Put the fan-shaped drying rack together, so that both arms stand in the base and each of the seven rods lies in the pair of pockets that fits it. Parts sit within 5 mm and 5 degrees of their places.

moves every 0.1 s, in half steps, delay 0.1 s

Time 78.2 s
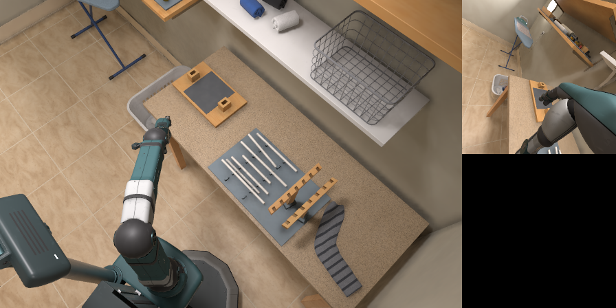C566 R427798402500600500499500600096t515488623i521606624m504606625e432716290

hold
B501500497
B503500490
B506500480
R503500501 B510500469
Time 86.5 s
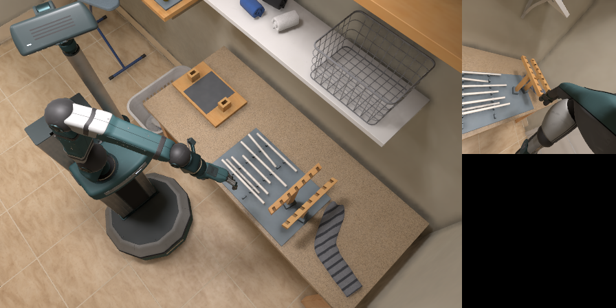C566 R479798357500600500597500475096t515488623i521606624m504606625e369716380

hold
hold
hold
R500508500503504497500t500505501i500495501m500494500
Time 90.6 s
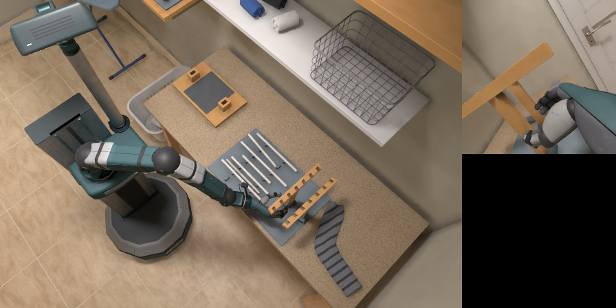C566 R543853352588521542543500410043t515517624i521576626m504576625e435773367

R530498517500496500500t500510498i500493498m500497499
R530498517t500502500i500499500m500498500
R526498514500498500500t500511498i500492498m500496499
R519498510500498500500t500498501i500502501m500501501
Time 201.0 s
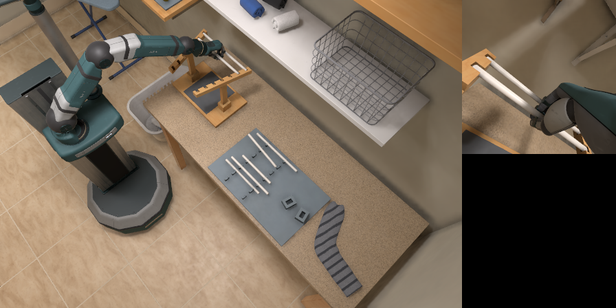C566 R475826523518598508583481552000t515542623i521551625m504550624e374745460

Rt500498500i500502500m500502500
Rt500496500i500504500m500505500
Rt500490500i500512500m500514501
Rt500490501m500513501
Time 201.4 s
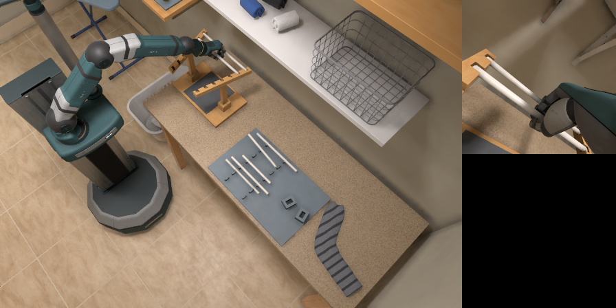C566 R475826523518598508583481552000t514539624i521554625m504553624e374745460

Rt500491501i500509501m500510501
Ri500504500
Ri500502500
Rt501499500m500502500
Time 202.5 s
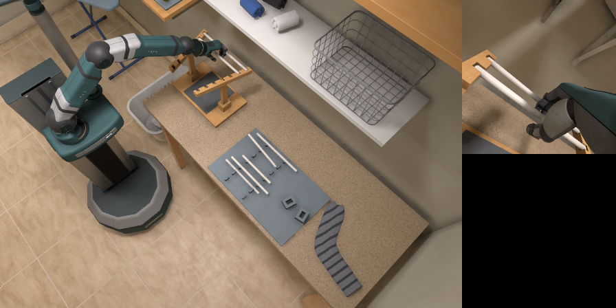C566 R475826523518598508583481552021t515529624i521565625m504565625e374745460

R500468500
R500462500
R500462500
R499466498
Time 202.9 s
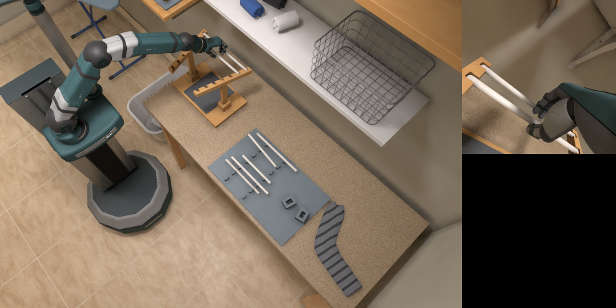C566 R475820524518598508583481552022t515529624i521565625m504566625e372743459

R497474499
hold
R500494500
hold
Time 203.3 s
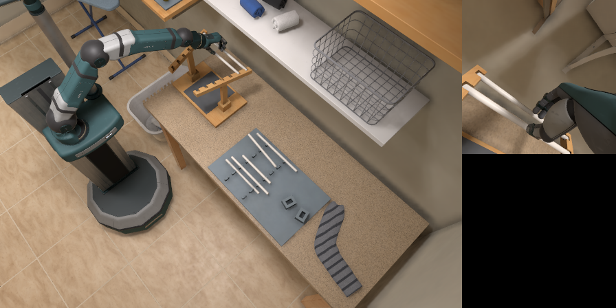C566 R475815523518598508583481552022t515529624i521565625m504566625e371741458

hold
hold
B503500500
B509500500
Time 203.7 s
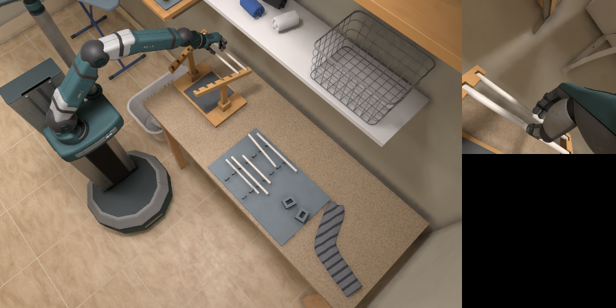C566 R475814523518598508583481552022t515529624i521565625m504566625e371741458

B517500500
B525500500
B532500500
B538500501
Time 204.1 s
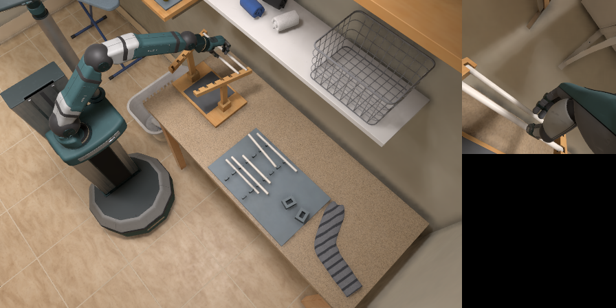C566 R480814517518598508583481552022t515529624i521565625m504566625e375741453

B544500501
B551500501
B556500501
B561500501
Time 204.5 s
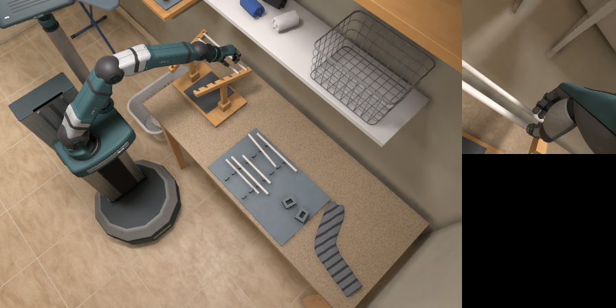C566 R492814503518598508583481552022t515529624i521565625m504566625e387741439

B564500501
B568500501
B571500501
B573500501
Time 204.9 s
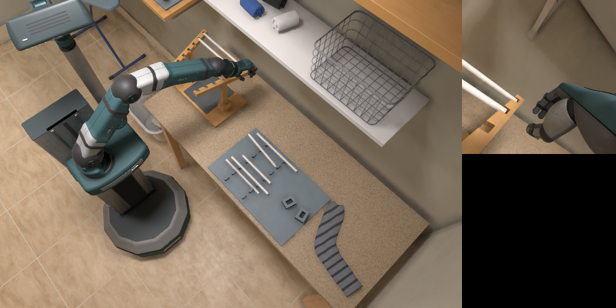C566 R510814482518598508583481553022t515529624i521565625m504566625e404741419

B574500501
B575500501
B574500501
B573500501
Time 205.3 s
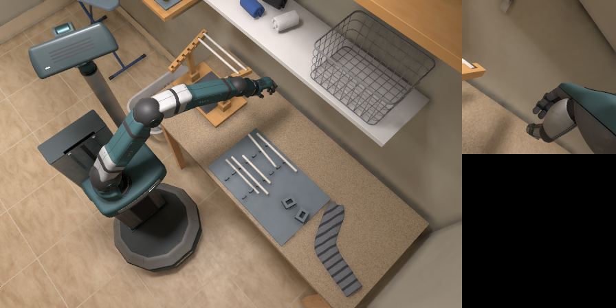C566 R531814459518598508583481553022t515529624i521565625m504566625e425741396

B572500501
B570500501
B567500501
B562500500
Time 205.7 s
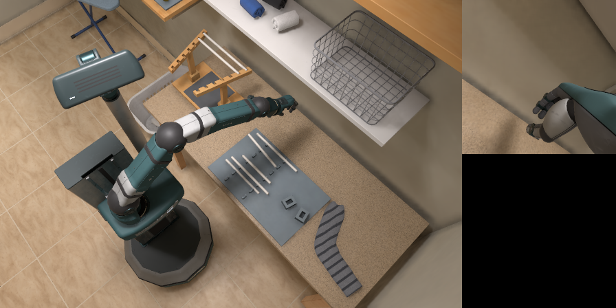C566 R550814437518598508583481553022t515529624i521565625m504566625e445741373

B559500500
B554500501
B548500501
B542500500
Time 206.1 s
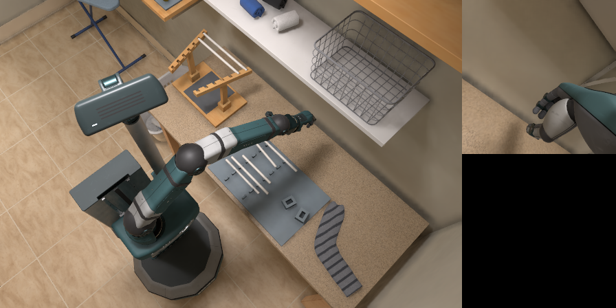C566 R566814419518598509583481553022t515529624i521565625m504566625e461741354

B535500500
B529500501
B522500501
B514500500
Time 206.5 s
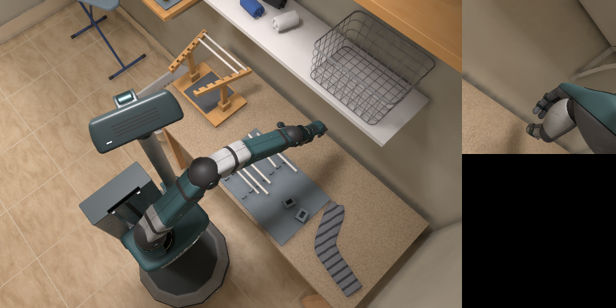C566 R575814408518598509582481553022t515529624i521565625m504566625e471741342

B507500500
hold
hold
hold
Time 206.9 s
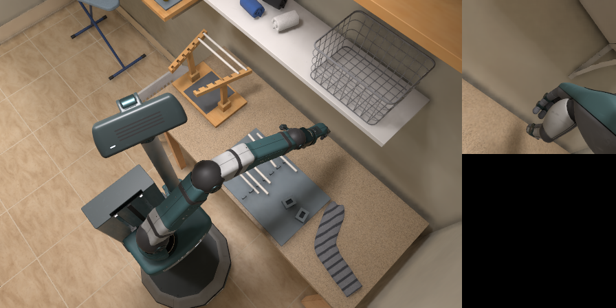C566 R577814406518598508582481553022t515529624i521565625m504566625e474741340

R489512504499498503500t500499500i500501500
R476528509496498508500
R463546516495496510500
R455558521493494511500t500499500
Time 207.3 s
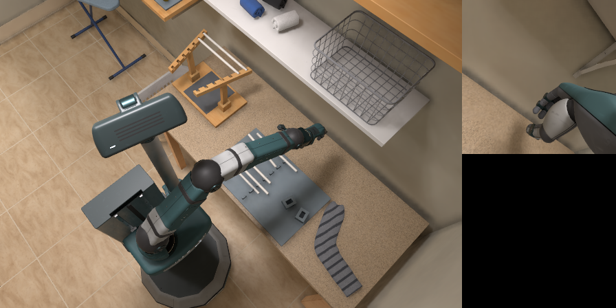C566 R573818408514599507582484554023t515528624i521566625m504566625e474741340

R449570523494494513500
R447576524492494514500
R445580525493494511500
R445582525495494508500
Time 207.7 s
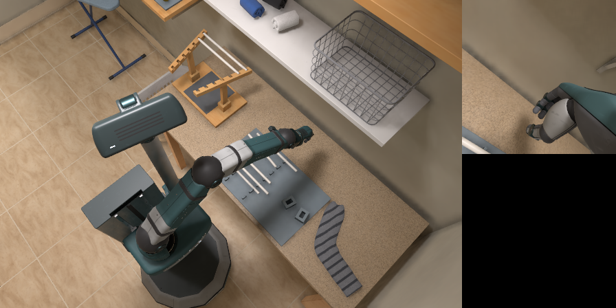C566 R563833412505600503581494559023t515528624i521566625m504566625e474744344

R446584522496494508500
R452584520496494506500
R454586519497492503500
R456586519500492500500
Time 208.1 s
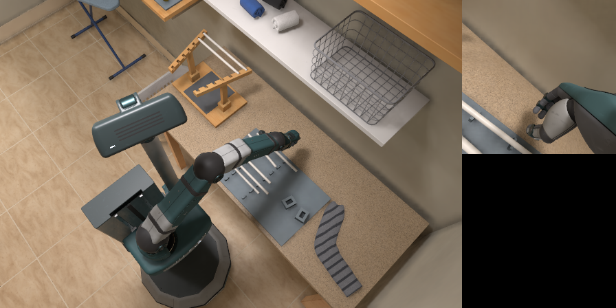C566 R552851417500600500578500563023t515527624i521566625m504566625e474748349

R462578518500494500500
R471566515500496500500
R480550510
R486536507500498500500
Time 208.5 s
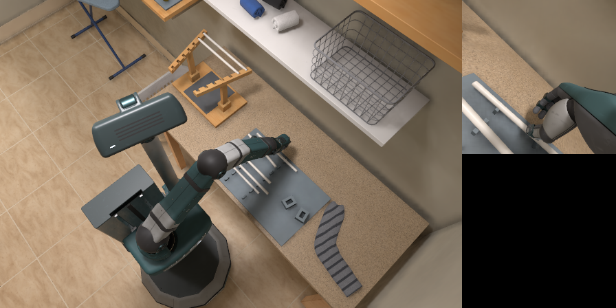C566 R545867420500600500575500566023t515527624i521566625m504566625e476755355

R491528503
R496524501
R497520499
R498516501
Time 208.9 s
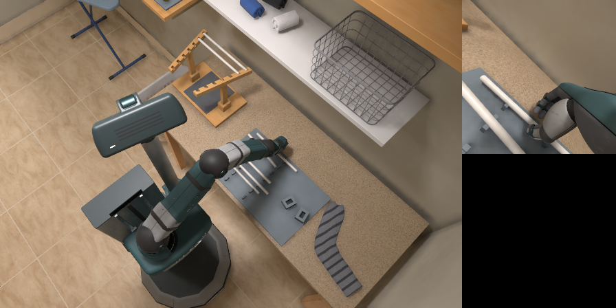C566 R543873421500600499575501566023t515527624i521566625m504566625e477758357

R498512501
R499510498
R499506498
hold
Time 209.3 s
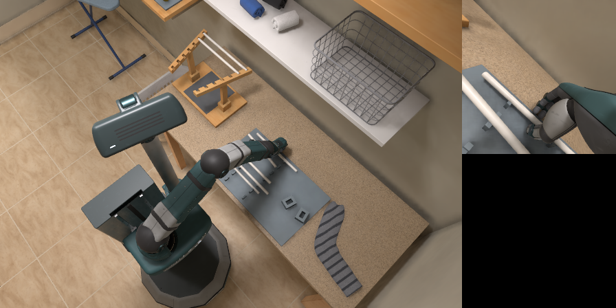C566 R543876421500600500575500566023t515527624i521566625m504566625e478760358

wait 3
Rt500505500i500495500m500495500
R500498500
Rt500505500m500495500
Rt500505500i500495500m500495500
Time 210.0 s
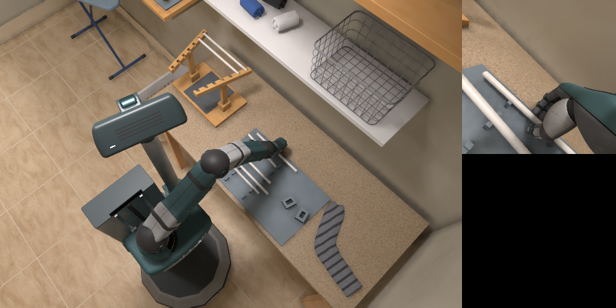C566 R543876421500600500575500566017t515530624i521563625m504563625e478760358

Rt500504500i500495500m500495500
Rt500504500i500495500m500495500
Rt500500499m500500499
R500500500t500505498i500498499m500499499
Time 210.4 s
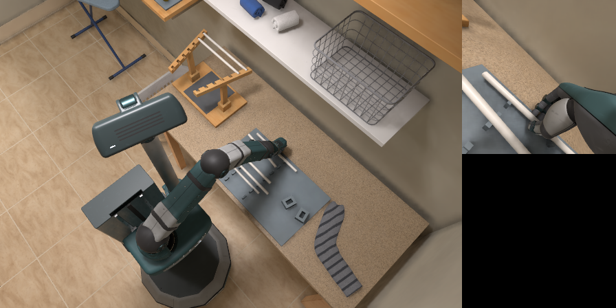C566 R543875421500600500575500566009t515534625i521558626m504558626e478760358

Rt501509497i499496498m500498498
hold
hold
Ri500495498
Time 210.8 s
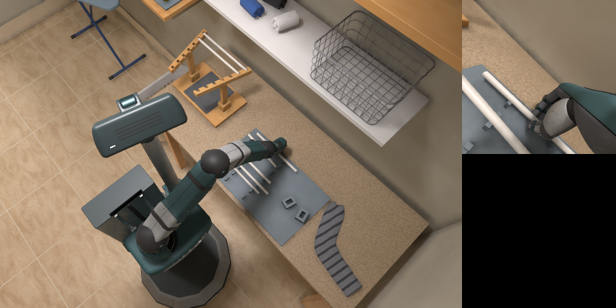C566 R543876421500600500575500566008t515535624i521558625m504558625e478760358

hold
hold
hold
hold
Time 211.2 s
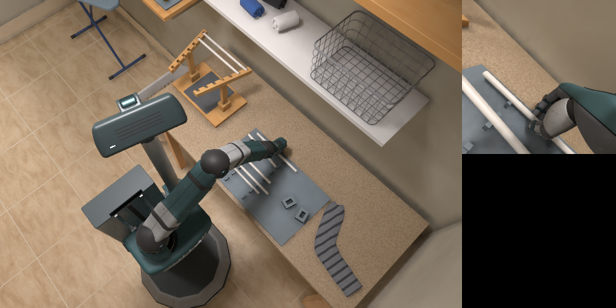C566 R543876421500600500575500566008t515535624i521558625m504558625e478760358

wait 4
R500494500
R500488500
R500480500
R500472500
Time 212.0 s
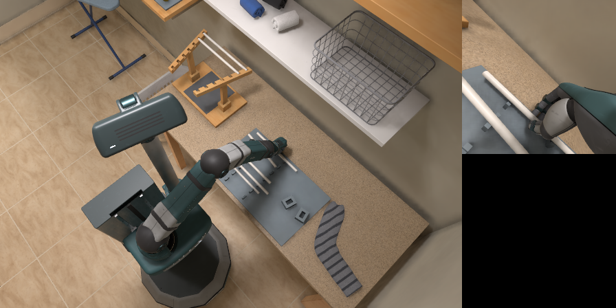C566 R543874421500600500575500566008t515535624i521558625m504558625e478759357

R502452499
R502430499
R500416500
R501408502500500500500
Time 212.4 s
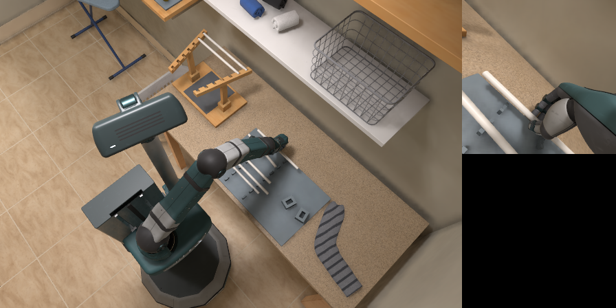C566 R544865421500600500575500566008t515535624i521558625m504558625e475754355

R502404506
R505404507
R508408505
R512410504
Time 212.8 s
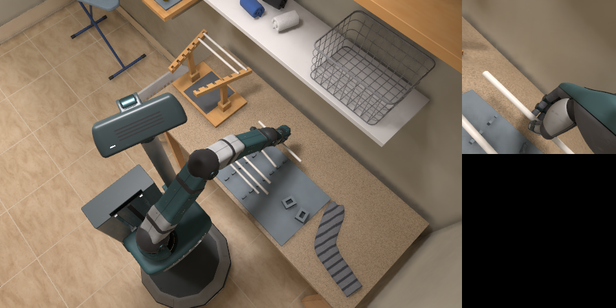C566 R544845422500600500575500566008t515535624i521558625m504558625e470745350

R515410507
R516412509500502500500
R514418508
R511432507
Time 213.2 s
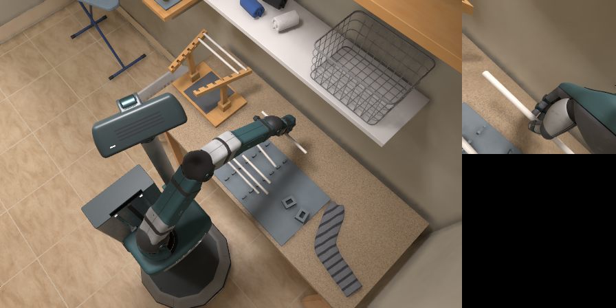C566 R547826423500600500575500566008t515535624i521558625m504558625e467740347

R508450505
R505468502
R503484501
hold
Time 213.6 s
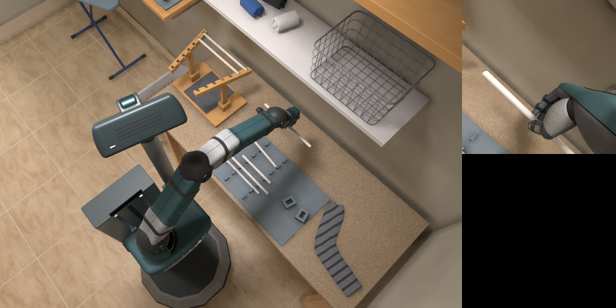C566 R549815424500600500575500566008t515535624i521558625m504558625e466738346

hold
R500500500
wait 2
B498500500
B492500500
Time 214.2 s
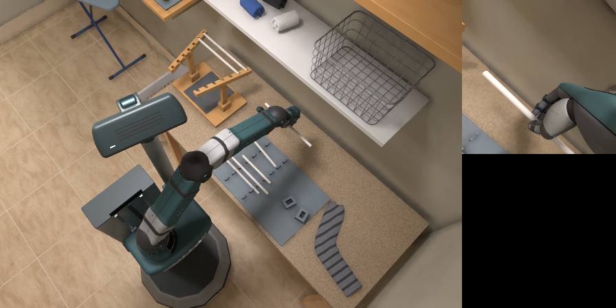C566 R549814424500600500575500566008t515535624i521558625m504558625e466738346

B483500500
B474500500
B465500501
B457500501
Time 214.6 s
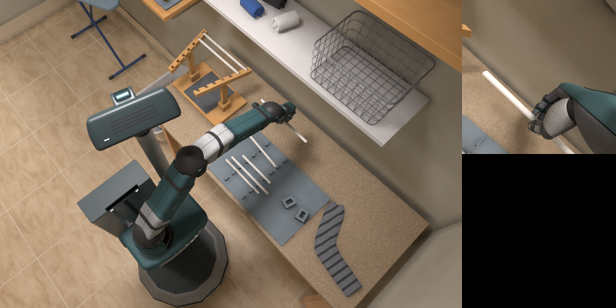C566 R544814430500600500575500566008t515535624i521558625m504558625e461738351

B450500500
Rt500507498m500498500 B443500500
B438500500
B434500500
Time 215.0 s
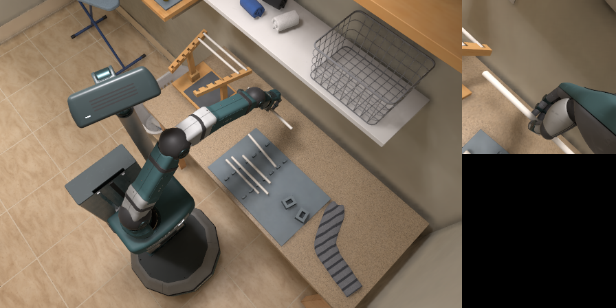C566 R529814447500600500575500566008t515535624i521558625m504558625e448738366

B431500500
B429500500
B428500500
B428500501
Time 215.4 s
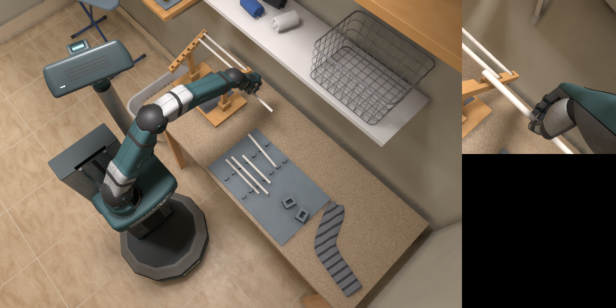C566 R510814469500600500575500566008t515535624i521558625m504558626e429738388

B429500501
B432500500
B437500500
B442500500
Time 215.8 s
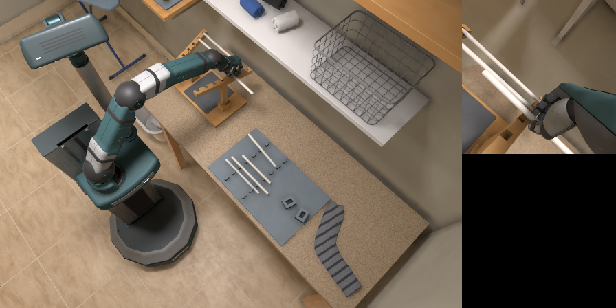C566 R490814491500600500575500566008t515535624i521558625m504558626e409738410

B448500500
B455500500
B463500500
Rm500497498 B471500500
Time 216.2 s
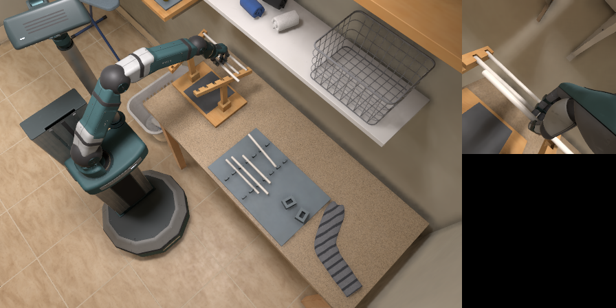C566 R476814507500600500575500566008t515535624i521558625m504558626e394738427

B480500500
B489500501
hold
hold
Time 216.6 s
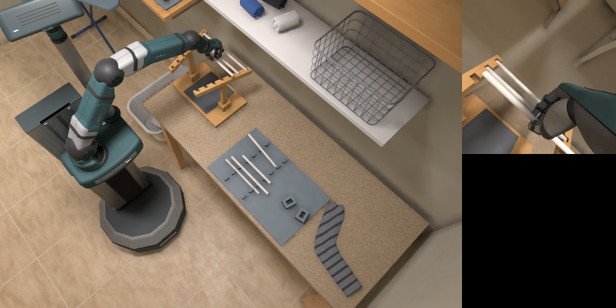C566 R471814513500600500575500566008t515535624i521558625m504558625e388738434

hold
hold
hold
hold
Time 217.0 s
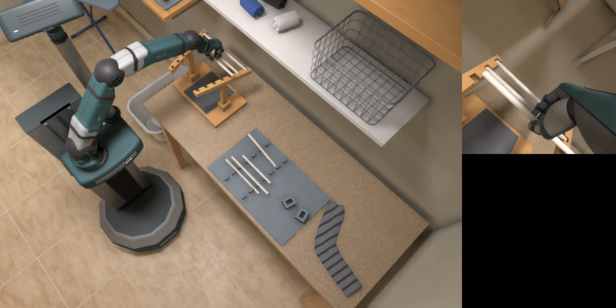C566 R471814513500600500575500566008t515535624i521558625m504558625e388738434

hold
R496500501
R495500504500498500500
R492500507
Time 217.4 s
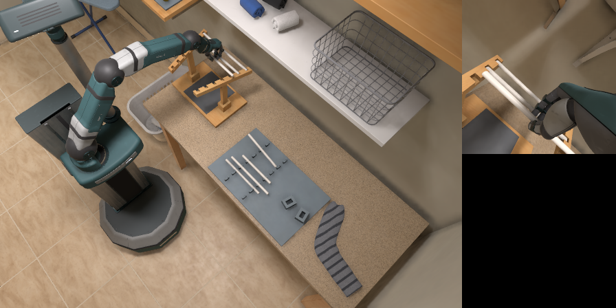C566 R471814513500600500575500566008t515535624i521558625m504558625e388738434

R490502508500498500500
R490506508500496500500
R490508508
R492510507500498500500
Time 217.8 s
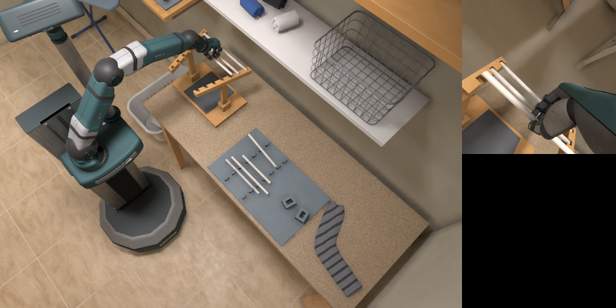C566 R469815515500600500573500568008t515535624i521558625m504558625e387738435

R495510504
R498510501
R498506501
hold
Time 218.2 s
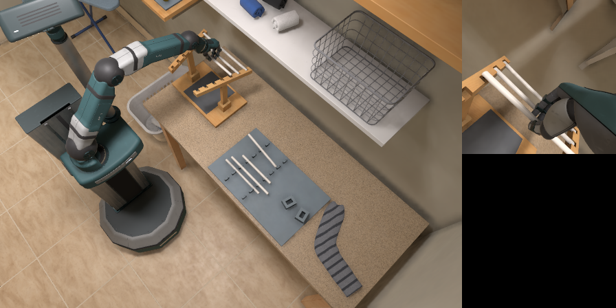C566 R468817515500600500573500568008t515535624i521558625m504558625e388739436

hold
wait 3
R498504501
R499506503503502501500
R499510503
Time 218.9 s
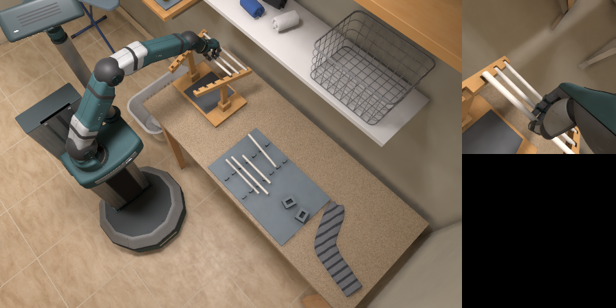C566 R468818516500600500573500568008t515535624i521558625m504558625e388739436

R498512501
R499512498
R500510500
R500510500
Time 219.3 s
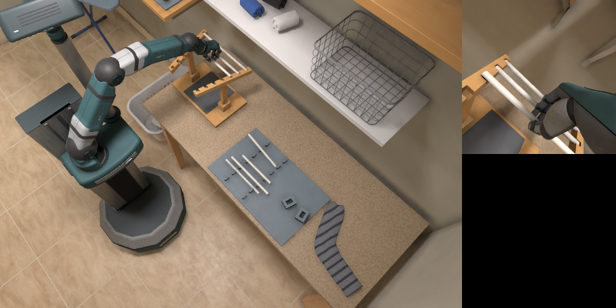C566 R468820516500600501574500568008t515535624i521558625m504558625e388740436

R500510500
R500508500
hold
R499502498
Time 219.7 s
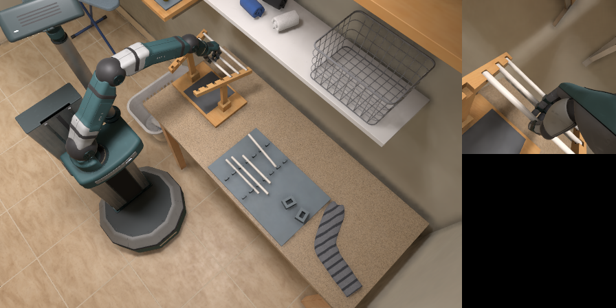C566 R468822516500600501574500568008t515535624i521558625m504558625e388740437

hold
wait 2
Rt500505499i500497499m500498500
Rt500502500i500499500m500499500
Rt500499500i500501500m500501500
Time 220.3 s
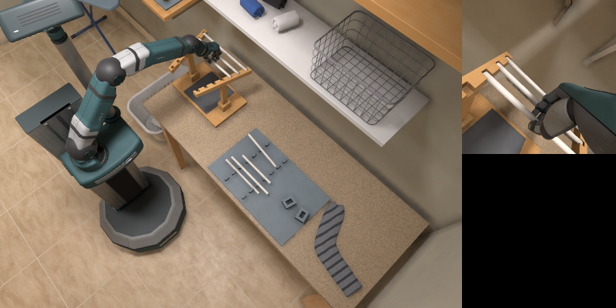C566 R468822516500600501574500568008t515535624i521558625m504558625e388740437

Rt500497500i500503500m500503500
Rt500495500i500505500m500506500
Rt500493500i500507500m500507500
Rt500495500
